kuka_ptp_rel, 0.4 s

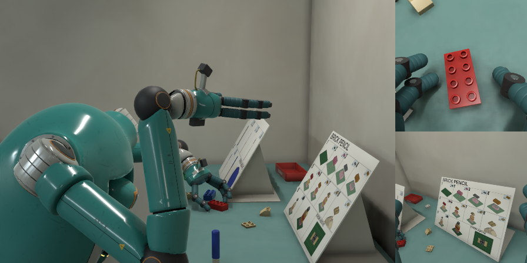R joints 79 31 12 139 64 -88 117, 456 -60 411, 58 81 -7, 80 -58 -12, 126, tips 0 -75 146, 12 74 147, -12 74 147. L joints -28 42 47 128 -81 56 -152, 307 436 24, 66 -39 -64, -64 -74 -20, 65, tips 0 44 145, 12 -44 147, -12 -33 147. Torso joints 378. Base. Camera 634 -1199 548, -23 96 -17, 97 23 -1

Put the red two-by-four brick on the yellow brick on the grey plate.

R: PTP_REL {A1 -0.05, A2 0.04, A3 0.14, A4 0.07, A5 0.12, A6 -0.02, A7 0.01}
L: PTP_REL {A1 -0.06, A2 -0.05, A3 0.04, A4 0.14, A5 -0.05, A6 -0.02, A7 0.06}
L: GRIP(24.9)
L: SET_thumb({thumb_x 0.0, thumb_y -17.8, thumb_z -0.6})
L: SET_middle({middle_x 0.0, middle_y 15.0, middle_z -2.2})
